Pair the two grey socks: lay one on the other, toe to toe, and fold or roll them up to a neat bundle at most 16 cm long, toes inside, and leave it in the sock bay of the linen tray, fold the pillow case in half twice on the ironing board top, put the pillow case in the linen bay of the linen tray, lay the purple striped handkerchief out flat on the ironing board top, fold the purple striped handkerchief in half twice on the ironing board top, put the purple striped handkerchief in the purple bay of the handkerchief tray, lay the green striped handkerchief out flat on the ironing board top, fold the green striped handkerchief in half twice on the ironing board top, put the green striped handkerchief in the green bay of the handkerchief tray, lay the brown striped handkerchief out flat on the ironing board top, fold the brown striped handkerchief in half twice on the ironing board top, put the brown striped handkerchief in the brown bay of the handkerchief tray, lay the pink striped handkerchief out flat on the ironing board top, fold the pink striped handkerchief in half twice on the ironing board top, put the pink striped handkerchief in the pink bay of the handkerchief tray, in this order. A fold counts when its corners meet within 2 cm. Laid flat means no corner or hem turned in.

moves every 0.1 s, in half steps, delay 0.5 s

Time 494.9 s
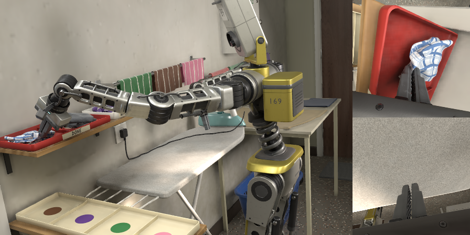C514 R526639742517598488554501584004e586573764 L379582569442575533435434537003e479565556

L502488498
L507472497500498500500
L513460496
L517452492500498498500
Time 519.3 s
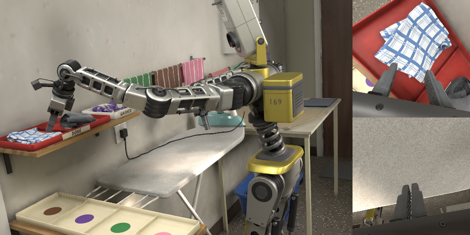C514 R526639742517598488554501584004e586573764 L385576575451584521502477597050e477561559

L497506495485520506500
L496504497489514504500
hold
L500500500500502500506
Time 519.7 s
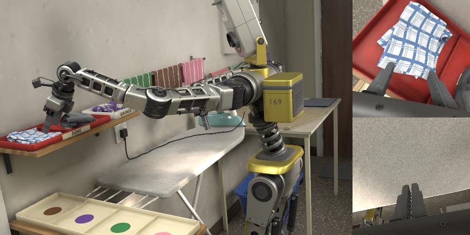C514 R526639742517598488554501584004e586573764 L385578574450584520524491597060e478561558

hold
hold
L500500500500500500497
hold
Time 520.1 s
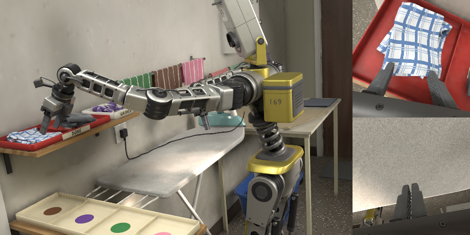C514 R526639742517598488554501584004e586573764 L384578573449584519535500594060e478562558

hold
hold
L498506498
L499510496498498502500
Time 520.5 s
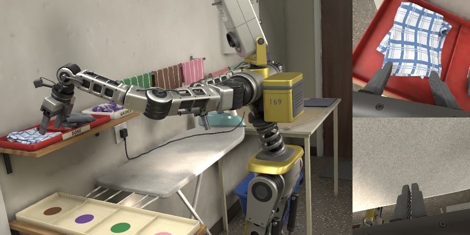C514 R526639742517598488554501584004e586573764 L384578573450584520536499593063e478562558

L497512495496498501500
L497510495496500501500
L497510495e505498493
Re500500500 L499512496
L500512498e505502493
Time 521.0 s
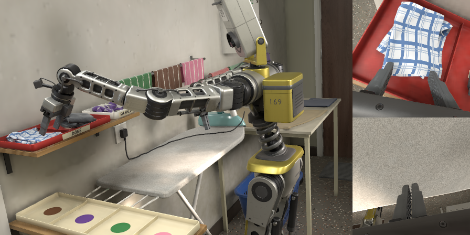C514 R526639742517598488554501584004e586573764 L384580573449584519535500594063e478562558

L502512500
L502508500
L502510498
L500506500
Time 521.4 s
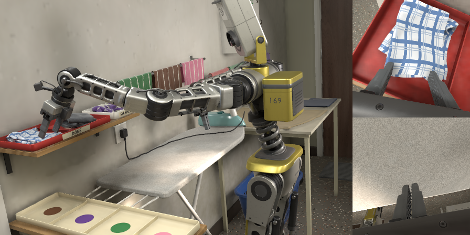C514 R526639742517598489554501584004e586573764 L383582572448584517535502594063e478563557

L500506500500500502497
L500508500500500500490
L500510500
L500500500500500500509
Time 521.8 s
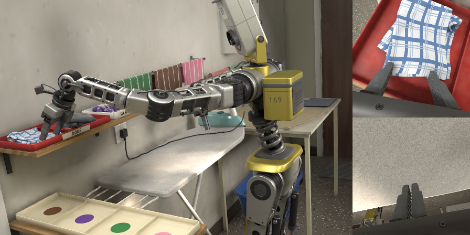C514 R526639742517598488554501584004e586572764 L384584572449584517535502594063e479563555

L500498500
hold
L500500500
hold
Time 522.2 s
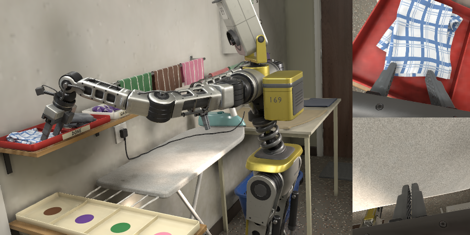C514 R526639742517598488554501584004e586572764 L384585572448584517535502594053e479564555

hold
L500500500498500500500
hold
L498500500
L498502500
L498504500500500500506
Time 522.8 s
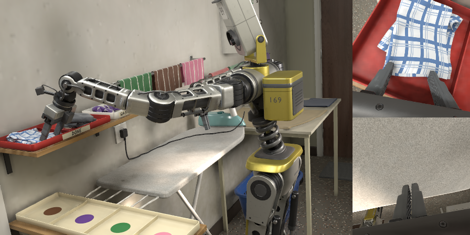C514 R526639742517598488554501584004e586572764 L384585572448583517535502594062e480564555

L496504499
L496504499500500498505
L494504499
L496504499500500500506
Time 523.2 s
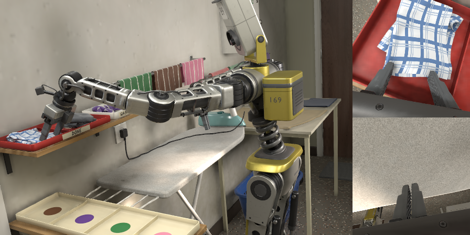C514 R526639742517598488554501584004e586572764 L383585572448584517535503594062e479564555

L496502497
L494504497498498500505
hold
L496502497500500500506
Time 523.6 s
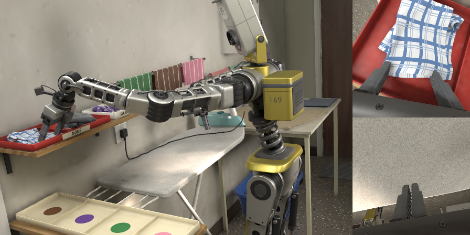C514 R526639742517598488554501584004e586572764 L383585572449584517535502594073e479563556

L494504497
hold
L496502497
hold
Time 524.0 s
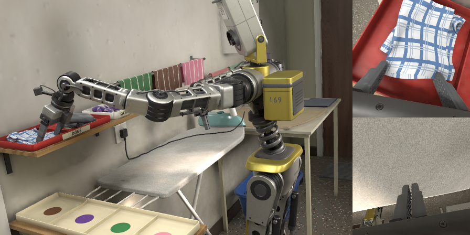C514 R526639742517598488554501584004e586572764 L382585571448584517535503594083e478563557

hold
L498496500498500500497
L498490500498500500496
L500482500
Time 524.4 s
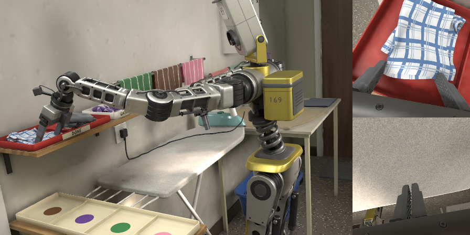C514 R526639742517598488554501584004e586572764 L382585571448584517535502594090e478563557

L502476500500498502503
L502474498
L503478496500500500500
L503482496
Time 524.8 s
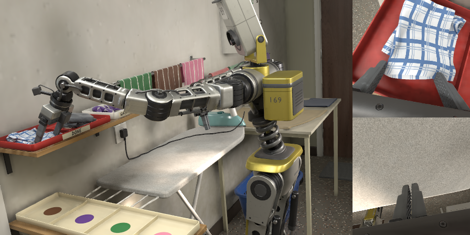C514 R526639742517598488554501584004e586572764 L382584571449584517535503594086e478562558

L502488498
hold
hold
hold
